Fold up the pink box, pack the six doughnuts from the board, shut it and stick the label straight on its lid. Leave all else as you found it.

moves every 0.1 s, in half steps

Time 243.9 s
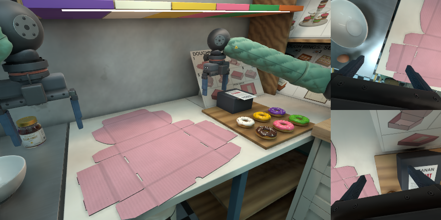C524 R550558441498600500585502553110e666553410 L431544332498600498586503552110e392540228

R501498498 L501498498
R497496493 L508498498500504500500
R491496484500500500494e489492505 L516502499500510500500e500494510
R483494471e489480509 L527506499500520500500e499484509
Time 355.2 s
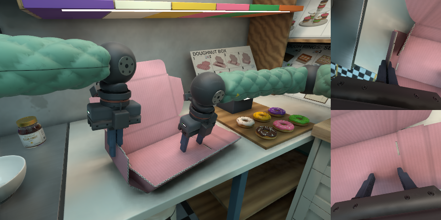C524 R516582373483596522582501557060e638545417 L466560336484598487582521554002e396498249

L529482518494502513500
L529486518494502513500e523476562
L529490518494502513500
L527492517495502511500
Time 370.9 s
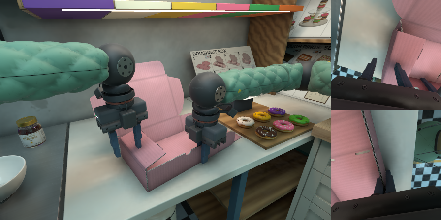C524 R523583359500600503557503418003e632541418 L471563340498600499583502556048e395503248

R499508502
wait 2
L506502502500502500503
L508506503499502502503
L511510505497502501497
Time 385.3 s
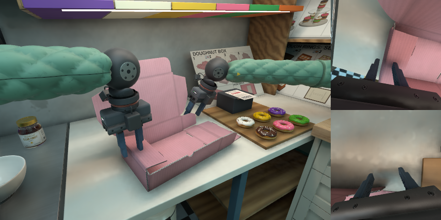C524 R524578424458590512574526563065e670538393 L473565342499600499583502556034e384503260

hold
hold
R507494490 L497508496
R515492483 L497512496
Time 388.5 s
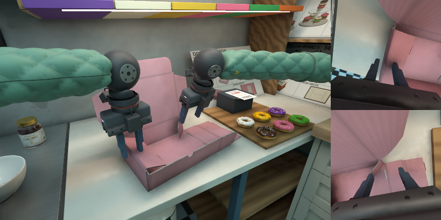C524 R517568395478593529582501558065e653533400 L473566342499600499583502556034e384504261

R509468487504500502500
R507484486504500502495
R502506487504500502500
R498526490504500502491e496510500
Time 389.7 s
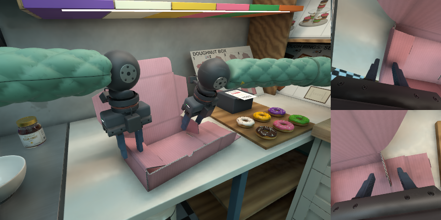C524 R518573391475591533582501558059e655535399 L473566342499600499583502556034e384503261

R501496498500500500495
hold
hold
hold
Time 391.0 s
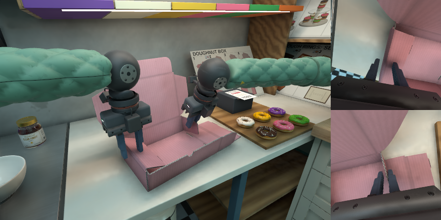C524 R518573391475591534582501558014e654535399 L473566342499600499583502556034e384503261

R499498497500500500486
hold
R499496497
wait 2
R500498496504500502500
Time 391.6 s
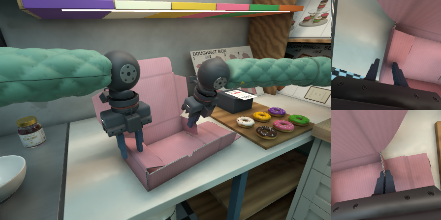C524 R518573392475591534582501558002e654535399 L473566342499600499583502556034e384503261

R501500494506500505500
R501500494508500506500
R501500494509498504500
R501500494507500504500
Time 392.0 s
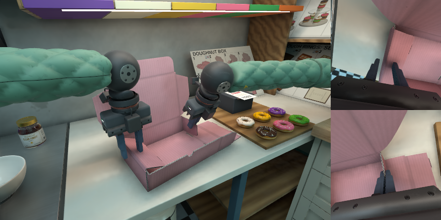C524 R519574391472588538582501558002e656536399 L473566342499600499583502556034e384503261

R501500494508500506500
R500500496508500506500
R500500496508498506500
R500500496509498504500
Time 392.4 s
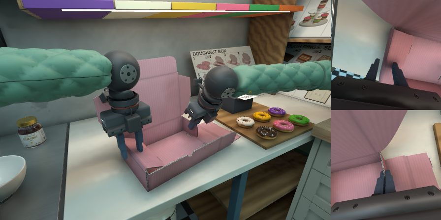C524 R519574390468585543582501558002e658537398 L473566342499600499583502556034e384503261

R500500496509500504500
hold
hold
hold
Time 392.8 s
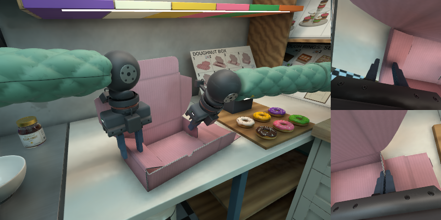C524 R519575390467582546582501558002e658538398 L473566342498600499583502556034e384503261

L501504498
L501510498
L503514499499500502496
L503516499
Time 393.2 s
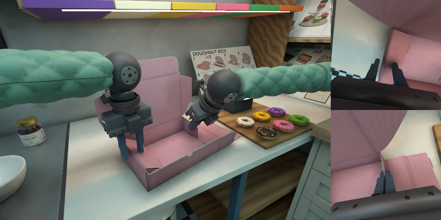C524 R519575390467582546582501558002e658538398 L473567342498600499583502556034e384504261

L503518499499500502494
L499518497
L497522496500500500497
L497526496
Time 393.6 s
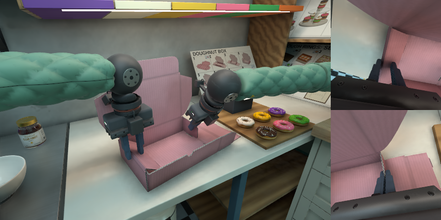C524 R519575390467582546582501558002e658538398 L474568343499600500583501555026e385505262

R499498497 L499498497500500500497
hold
L499498497499500502500
L499498497499500502508
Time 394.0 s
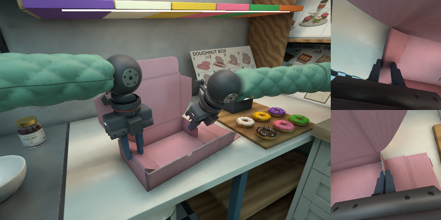C524 R519575390467582546582501558002e658538398 L474569343499600499583502556026e384505262

L501496498499500502500
hold
hold
L499498497500500500514
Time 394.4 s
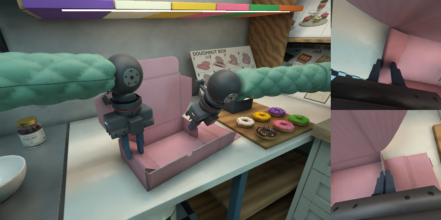C524 R519575390466582546582501558002e658538398 L474568343498600499583502556036e385505263

L500500496499500502506
L500504496496500503497
L502508496
L501510498
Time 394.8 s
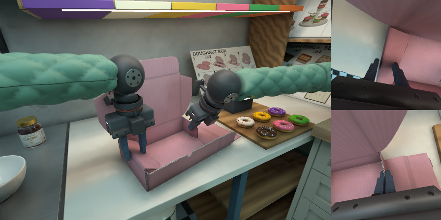C524 R519575390466582546581501558002e658538398 L475569343497600497583504556037e385505264

L503512499500500500505
L503514499
L503514499
L503512499
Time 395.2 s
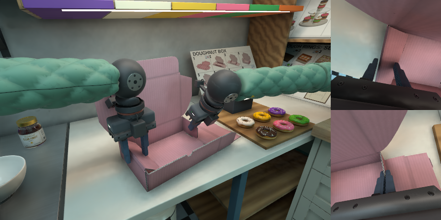C524 R519575390466582546582501558002e658538398 L475571343498600498583503556042e385506265

L501514498
L498514495500500500492
L496514494
L495514491499500502486
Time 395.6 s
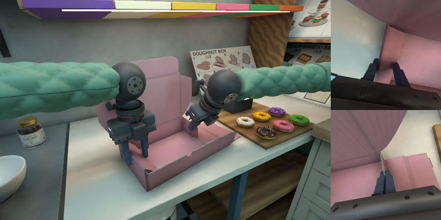C524 R519575390466582546581501558002e658538398 L475573343498600498583503556037e385507264

L494514490
L494516490497500501490
L491518491497500501490
L489522490496500503490
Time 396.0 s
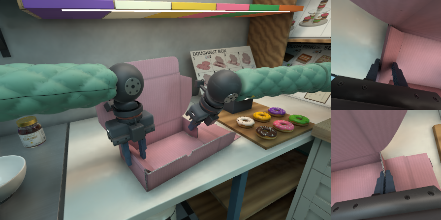C524 R519575390466582546581501558002e658538398 L475573343499600499583501556032e384508263

L489520490496500503490
L488520488496500503490
L488518488496498504490
R499498497500500500500 L499498497500500500490
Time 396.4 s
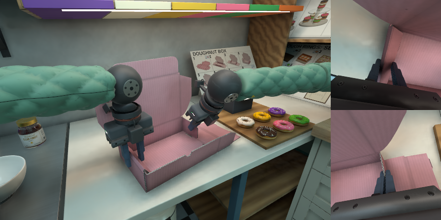C524 R519575389466582545581501559002e658538398 L474574342499600499583502556029e384509262

L502496501501500498490
L501496498499500502490
hold
L501498498499500502500
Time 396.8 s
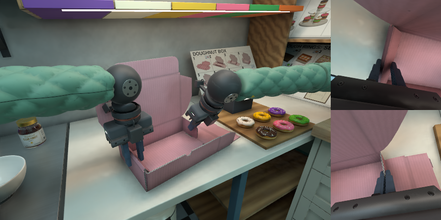C524 R519575389466582546581501558002e659538397 L474574343500600499583501556026e384509262

L501498498500500500490
hold
hold
hold
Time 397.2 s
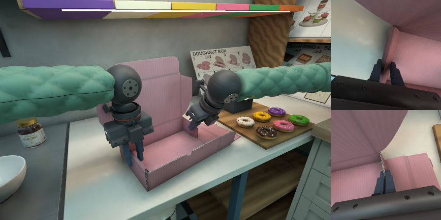C524 R519575390466582546581501558002e659538397 L474574343500600499583501556022e384509262

hold
L501496498500500500490
hold
hold
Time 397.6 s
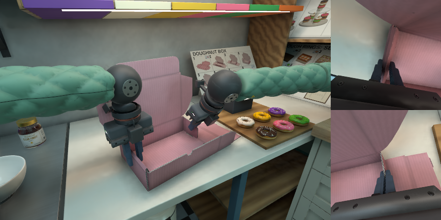C524 R519575390466582546582501558002e659538397 L474574342500600499583501556019e384509262

L500498500
hold
L500498500500500500506
hold
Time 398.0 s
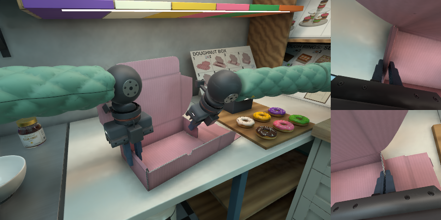C524 R519575390467582546582501558002e659538397 L474574342499600498583502556016e384509262

hold
L503496499
hold
hold
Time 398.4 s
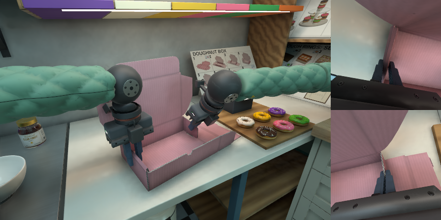C524 R519575390467582546582501558002e659538397 L474574342499600498583502556016e384509262

hold
hold
L500496500502502501505
L498496499501502503490
L496496498
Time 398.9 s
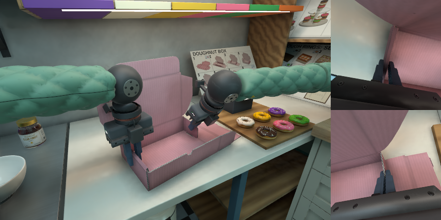C524 R519575390467582546582501557002e659538397 L473574342498600498583503555011e384509262

L498496499502500501495
L499498497503500499495
L499498497502500501495
hold
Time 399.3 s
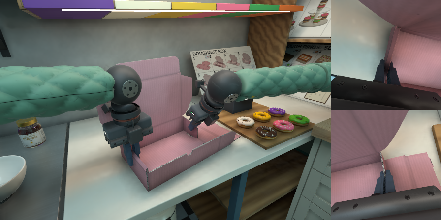C524 R519575390466582546582501558002e659538397 L473574342498600498583502556009e384509262

L500496500
hold
hold
hold
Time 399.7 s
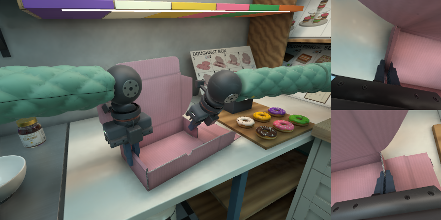C524 R519575390466582546582501558002e659538397 L473574342498600498583503556008e384509262

hold
hold
L498498499
hold
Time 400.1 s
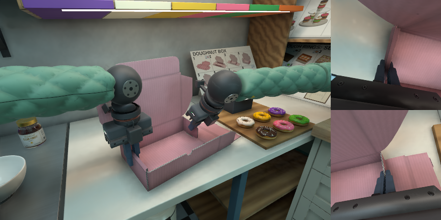C524 R519575390466582546582501558002e659538397 L473574342498600498583503556008e384509262

L499500497
L499502497
L501504498
L501506498
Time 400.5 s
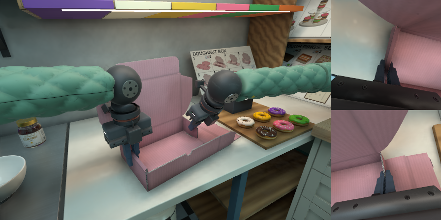C524 R519575390466582546581501558002e659538397 L473574342498600498583503555008e384509262

L501508498
L501510498
L501512498
L499514497
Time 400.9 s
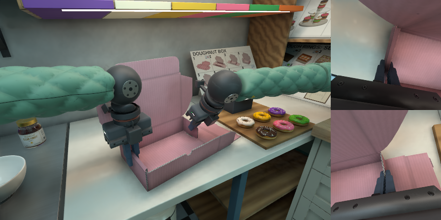C524 R519575390466582546581501558002e659538397 L473574342498600498583503555008e384509262

hold
hold
hold
hold
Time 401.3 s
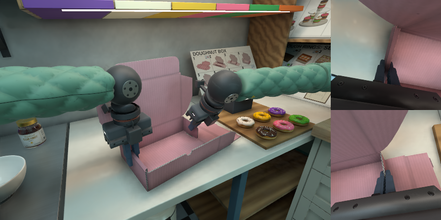C524 R519575390466582546581501558002e659538397 L473574342497600498583503555008e384509262

L501516498
L501518498
L501520498
L501522498
L501524498
L501528498
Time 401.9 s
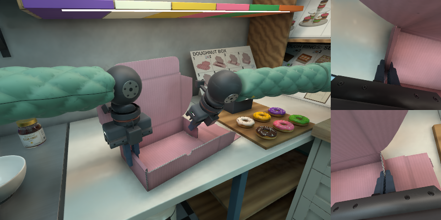C524 R519575390466582546582501558002e659538397 L473574342497600499583503555009e384509262

L501530498
L501530498
L501530498
L501530498
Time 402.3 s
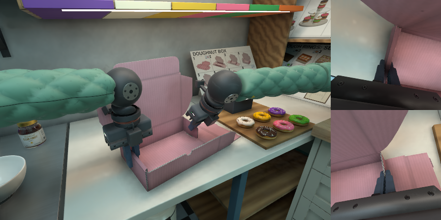C524 R519575390466582546581501558002e659538397 L473575342497600499583503556009e384510262

L501530498
hold
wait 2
L503520499
L503516499501500498514
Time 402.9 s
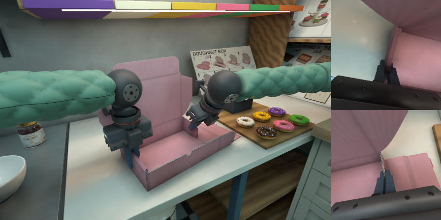C524 R519575390466582546581501558002e659538397 L473576342497600499583503555008e384510262

L503514499
L503510499501500498507
L503504499
L501490498500500500495e502496505
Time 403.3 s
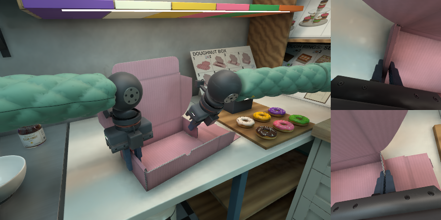C524 R519575390466582546581501558002e659538397 L473578342498600499583502555016e384511262

L502488496
hold
L502496496
hold
hold
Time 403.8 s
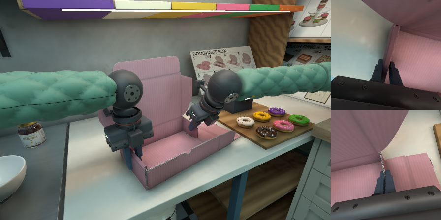C524 R519575389466582545581502558002e659538397 L473577342498600499583503556017e384510263

hold
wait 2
L497492496498500504507
L493488492494502508518
L491484491490506515500
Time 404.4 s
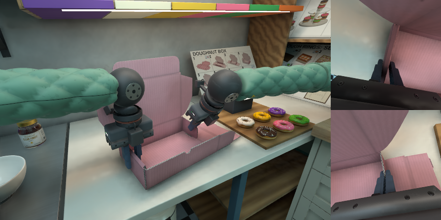C524 R519575389465582545581502559002e659538397 L472575342494600496584508554030e385508264

L490482493488510519526
L490482493488514519500
L490484493488516519505
L492482494488518519500
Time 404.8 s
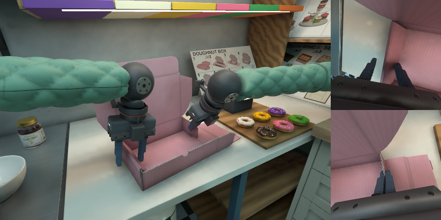C524 R519575389466582545581501559002e659538397 L471571342479597489586523545050e388503269

L496482496491520518505e525472535
L497484496493522519500
L497484496493522519500
L497486496494522517500
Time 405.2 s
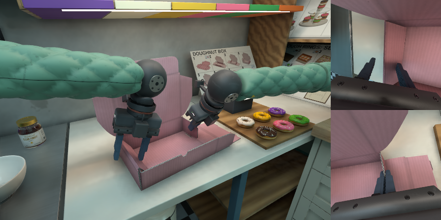C524 R519575389466582545581501559002e659538397 L471568342465593488588537529055e393496275

L499490497496524513503
L499490497496524512500
L501492498496526512500
L500492500498526513500
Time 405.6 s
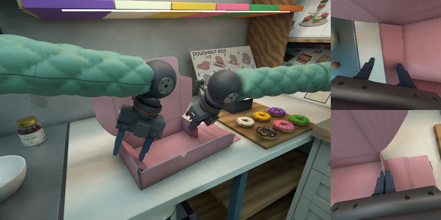C524 R519575389466582545581501559002e659538397 L470566342457590492589544514059e396493278

L502494501498526513500
L502494501499526511500
L503496499500526509504e510490507
L503498499501526507500
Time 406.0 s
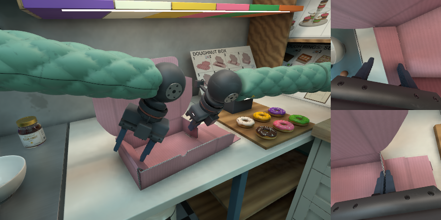C524 R519575389466582545581501559002e659538397 L470565344449586501586551498062e398490280

L504496500499528506500
L504496502500528504500
L502496501500528504497
L503498499500528504500
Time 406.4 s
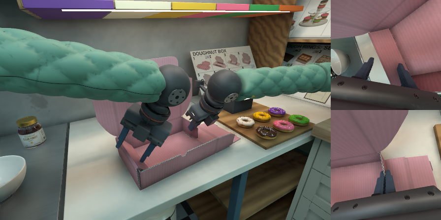C524 R519575389466582545581501559002e658538398 L471565345447584513581555478060e398488279

L505498498498528504507
L504498500498528504500e499496497
L504498500498528504500
L504498500496528503500
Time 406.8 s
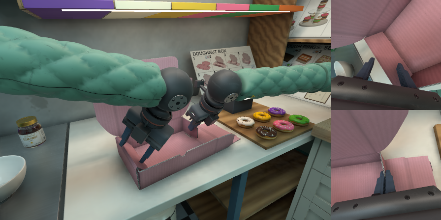C524 R519575389466582545581501559002e659538397 L471564346448583521575556464060e398486278

L503500499496528503500
L503500499496526503500
L503500499496526503500
L504500497496526504500
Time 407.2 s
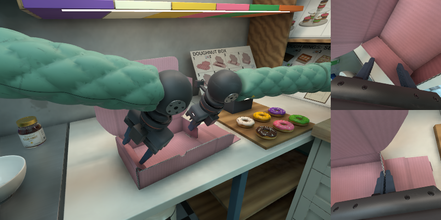C524 R519575389466582545581501559002e659538397 L472565347452582530563556447060e397486276

L504500497496522504500e497496496
L502500496496518503500
L500502496497512501500
hold
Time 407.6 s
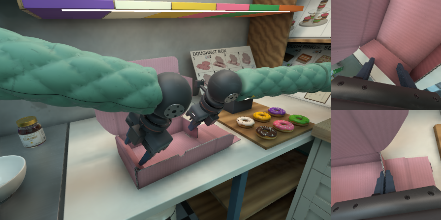C524 R519575389466582545581501559002e659538397 L472565348454582533556556439059e396485275

hold
hold
L494498499495494497511
L488498501492490494522
